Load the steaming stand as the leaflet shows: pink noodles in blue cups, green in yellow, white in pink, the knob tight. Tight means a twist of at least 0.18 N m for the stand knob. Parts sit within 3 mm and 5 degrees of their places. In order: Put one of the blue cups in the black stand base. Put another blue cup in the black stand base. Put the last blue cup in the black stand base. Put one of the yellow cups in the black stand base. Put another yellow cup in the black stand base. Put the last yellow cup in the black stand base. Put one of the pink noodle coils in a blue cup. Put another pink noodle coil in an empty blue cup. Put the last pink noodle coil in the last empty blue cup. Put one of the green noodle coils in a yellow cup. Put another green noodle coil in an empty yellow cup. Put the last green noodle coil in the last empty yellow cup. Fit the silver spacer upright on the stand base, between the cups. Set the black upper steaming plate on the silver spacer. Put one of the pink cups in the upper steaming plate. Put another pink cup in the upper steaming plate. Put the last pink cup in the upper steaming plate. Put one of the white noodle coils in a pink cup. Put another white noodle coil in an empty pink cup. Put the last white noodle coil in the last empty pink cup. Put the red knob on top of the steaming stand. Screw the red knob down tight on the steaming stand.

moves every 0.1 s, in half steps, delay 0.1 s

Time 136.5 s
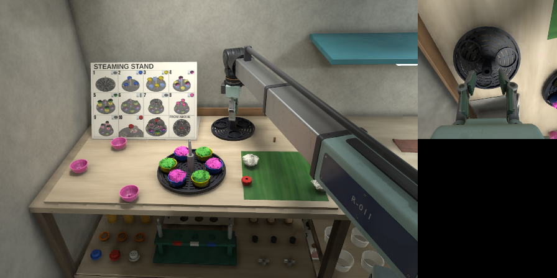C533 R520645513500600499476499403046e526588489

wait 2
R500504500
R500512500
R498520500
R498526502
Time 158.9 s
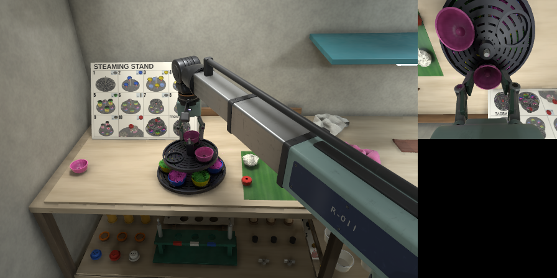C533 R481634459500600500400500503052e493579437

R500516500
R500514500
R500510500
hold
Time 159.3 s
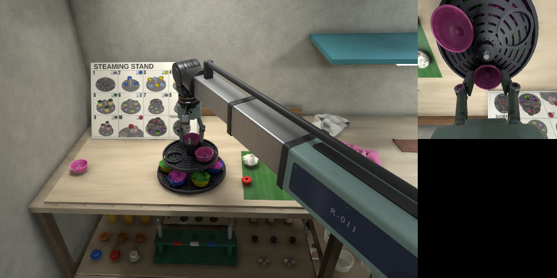C533 R481637459500600500400500503052e493581437

R500502500500500500515
hold
hold
hold
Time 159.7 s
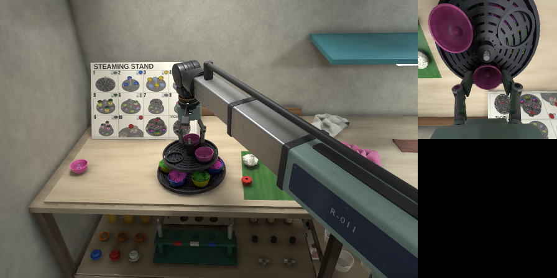C533 R481637459500600500400500503067e493581437

R500498500
R500486500
R498472498
R486452498
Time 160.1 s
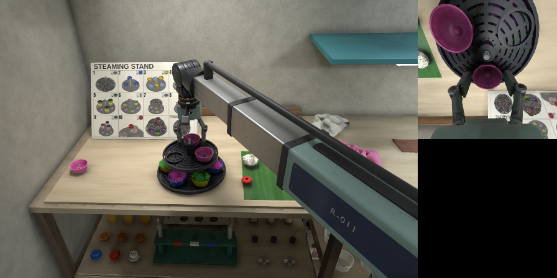C533 R481636459500600500400500503068e493581437

R467442497500500500505
R431446499500502500500
R396460496500504500500
R366482495500506500500
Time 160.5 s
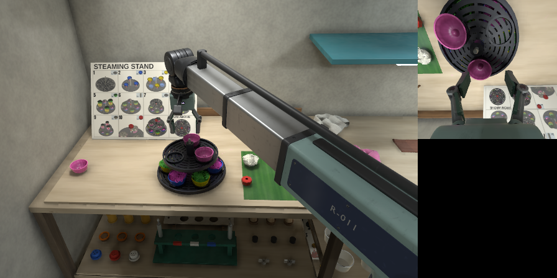C533 R474627459500600500400500503073e489574437

R351500491500506500500
R344514488498506500500
R342524486498506502500
R342528484500506502500
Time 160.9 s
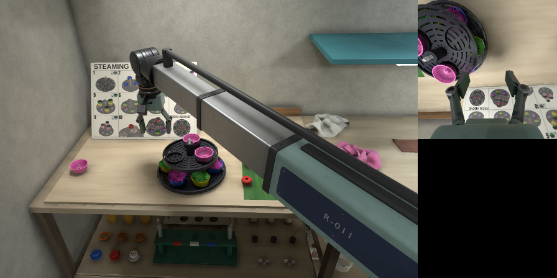C533 R449627457500600500400500507073e467572437

R343532482500506502500
R344536486500506500500
R345540490500506500500
R345546492500506500500
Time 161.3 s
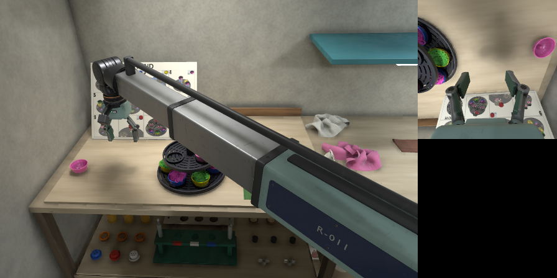C533 R422633454500600500401500510073e442577436

R349550489500506502500
R358552488500506502500
R373548489
R395548490500504502500
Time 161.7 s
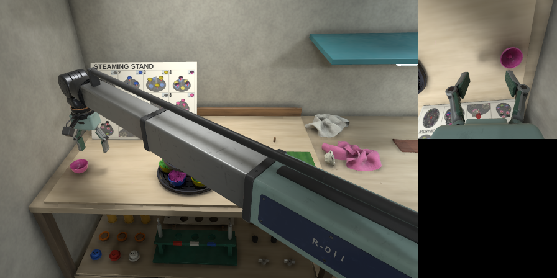C533 R397641452500600500401500514073e418584435

R420548494
R451542496
R475532498500502500500
R490520498
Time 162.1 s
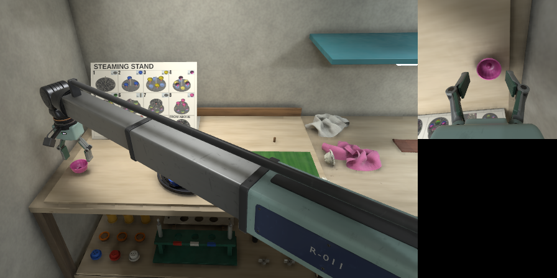C533 R384649451499600500401499515073e404591435

hold
hold
hold
R502504500
R502510500
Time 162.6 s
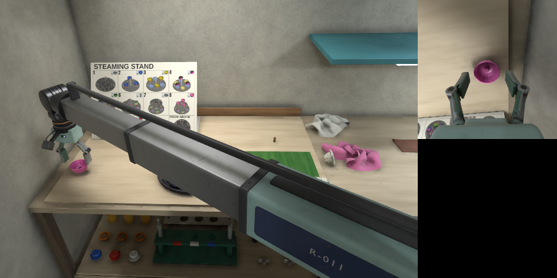C533 R384651451499600500401499516073e403593435

R502518500
R500522500
R500522500
R500518500
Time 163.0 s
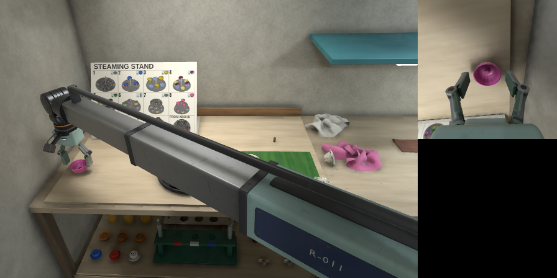C533 R384654451499600500401499516073e403596435

R500514500
R500510502500500500476
hold
hold
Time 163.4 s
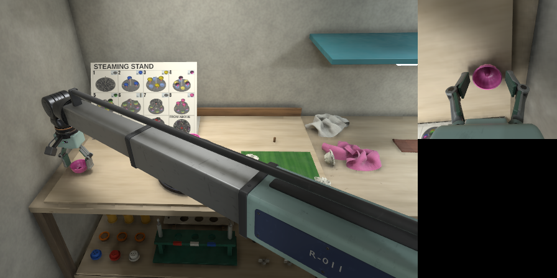C533 R384656451499600500401499516073e403598435

R500502500
hold
hold
R500500500
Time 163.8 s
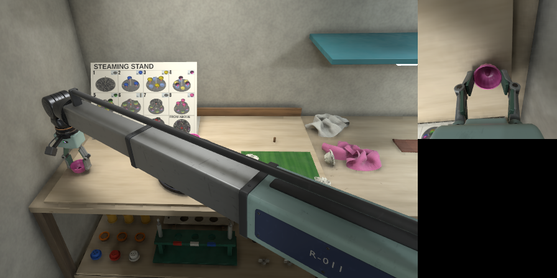C533 R384656451499600500401499516052e403598435

R502492500
R508478499
R530460495
R555446491
R589442488
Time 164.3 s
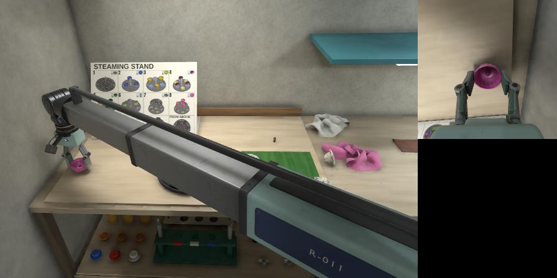C533 R385653451499600500401499516052e404595435

R615444486500502500500
R633448483
R641452480
R645458480500502500500
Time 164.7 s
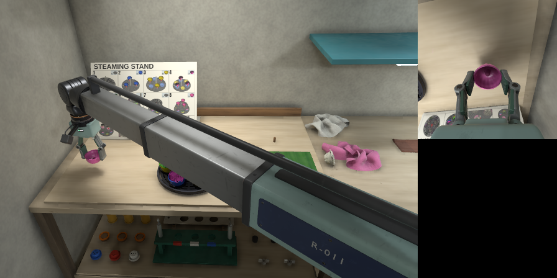C533 R403644449499600500401499517052e421587432

R649464479
R649464479
R649464479500502498500
R649468479
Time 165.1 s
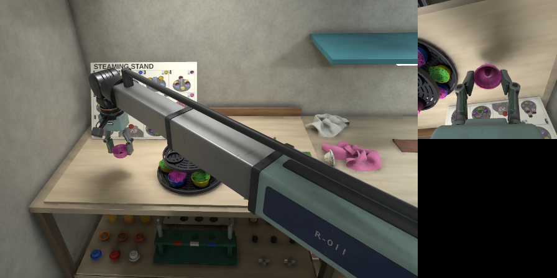C533 R427637446499600500402499517052e445581427

R645476480500504498500
R635482481
R621486483
R597498487
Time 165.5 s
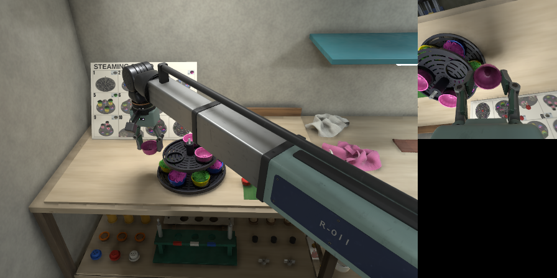C533 R452632442499600500402499519052e468577423

R577508488
R549518492
R528518496
R510514498
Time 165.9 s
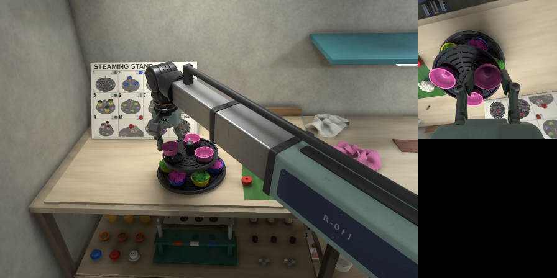C533 R466633440499600500402499519052e481577420

hold
hold
hold
R502506498
R502510498
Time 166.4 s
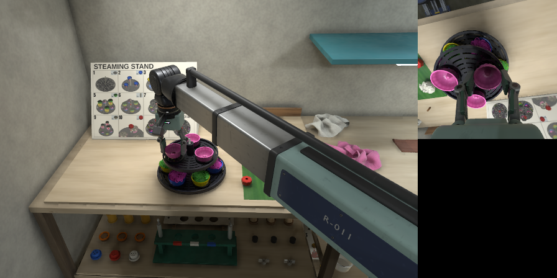C533 R468634440500600500402499519052e482579419

R502514498
R502514500
R502512500
hold
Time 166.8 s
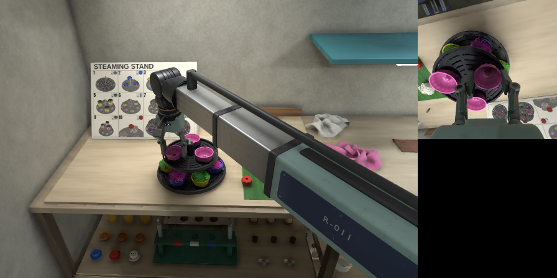C533 R468636440499600500402499519052e482580419

R500504498
hold
hold
hold
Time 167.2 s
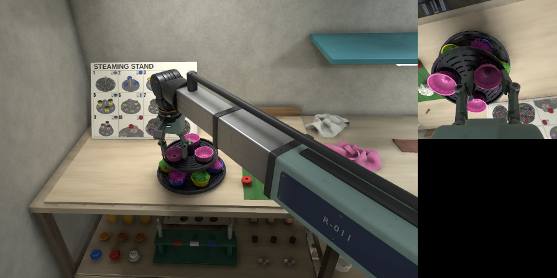C533 R468637440499600500402499519052e483581419

R500500500500502500515
hold
hold
hold
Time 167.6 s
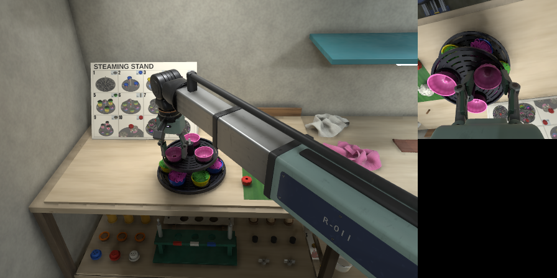C533 R468637440500600500402499520054e483581419

hold
hold
R500498500
R500488500
R502474500500500500486
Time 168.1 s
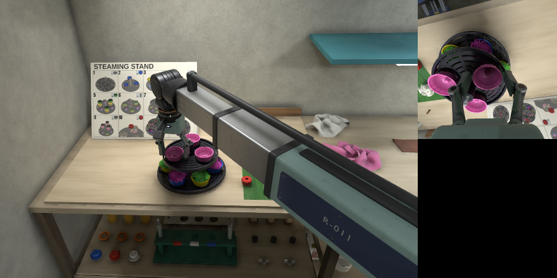C533 R468637440500600500402499520067e483581419

R512448498
R526430496500498500500
R556424493504494501500
R588432494508488501500
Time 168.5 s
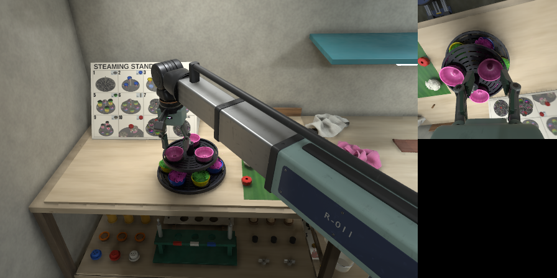C533 R471628439499600500402499520053e484575419

R623452497512484500500
R644470502512482500500
R654488504514482500500
R657500506514480500500
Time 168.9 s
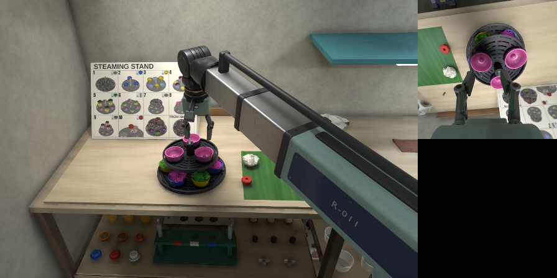C533 R491620439498600507401498511053e501567414

R657510506516480501500
R657516508516480501500
R656520512514482502500
R654524514514482502500
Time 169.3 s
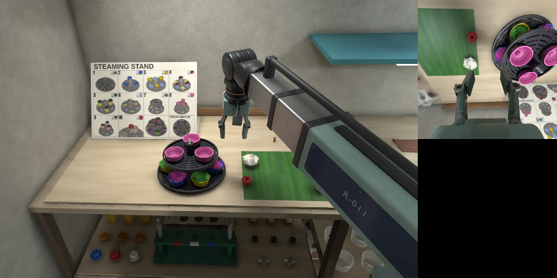C533 R518622440496599515400496499053e526569409

R653526519514482502500
R651528521514482502500
R651530521515482504500
R649532523515480504500
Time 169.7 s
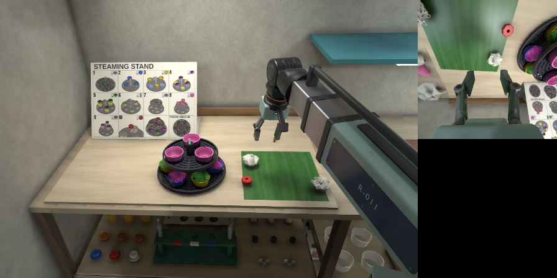C533 R543626444492597523401494487053e550573407

R650534525515480504500
R648534530515480504500
R649538532515482506500
R647542534515482506500
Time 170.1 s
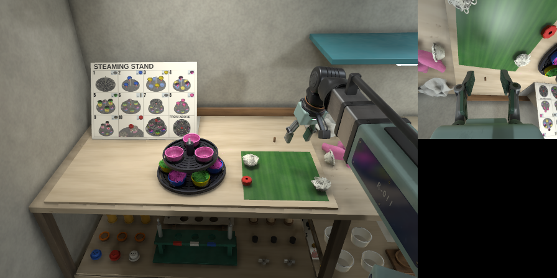C533 R569632448485595529403493475053e574579406

R639542535515482506500
R627542535513482504500
R604542530511486504500
R579542526507488503500
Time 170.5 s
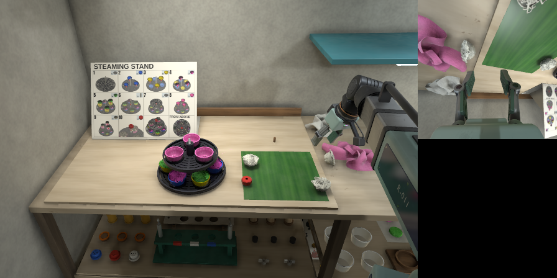C533 R592639454478591535407491464053e597586409

R549536517504494501500
R526530510
R509518503
R502510502
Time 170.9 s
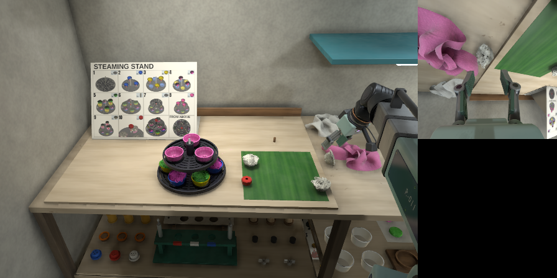C533 R600645457476590536409491460053e607593412

hold
hold
hold
R500492500498500500500
R502486500496500499500
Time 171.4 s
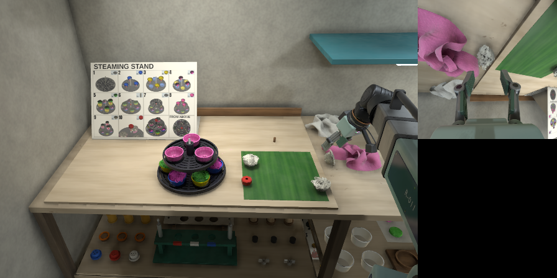C533 R600646458476590536408491461053e607594413

R502488500486500498500
R502498500473500496500
R500512500469502497500
R500522500471502496500
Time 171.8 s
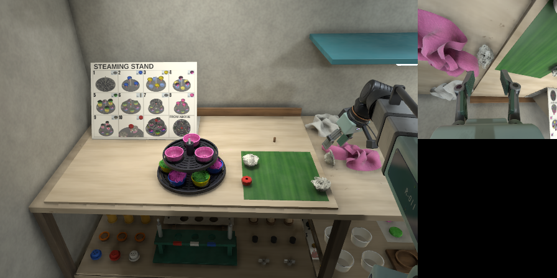C533 R600644457477593530408490461053e607591416

R500524500479502497500
R500520500
R500512500496500501500
hold
